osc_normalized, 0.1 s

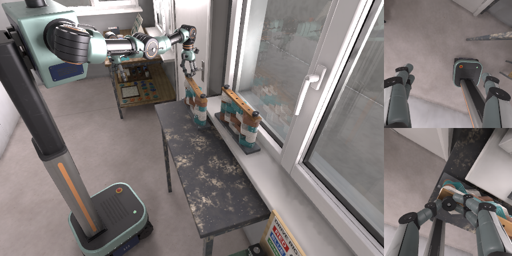R 679 -76 199, 0 0 -100, 14 -99 0, 20, tips 0 -19 146, 12 17 146, -12 19 147. L 424 328 123, 0 0 -100, 0 -100 0, 126, tips 0 75 145, 12 -74 147, -12 -74 147. Base. Camera -112 -1030 782, 51 59 -62, 76 -65 0

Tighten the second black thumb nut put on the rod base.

[0.000, 0.000, 0.000, -0.001, 0.001, -0.314, 0.92, 0.000, 0.000, 0.000, 0.000, 0.000, 0.000, 0.000, 0.000, 0.000, 0.000, 0.000, 0.000, 0.000, 0.000, 0.000, -1.00, 0.000, 0.000, 0.000, 0.000, 0.000, 0.000, 0.000, 0.000, 0.000, 0.000, 0.000, 0.000]
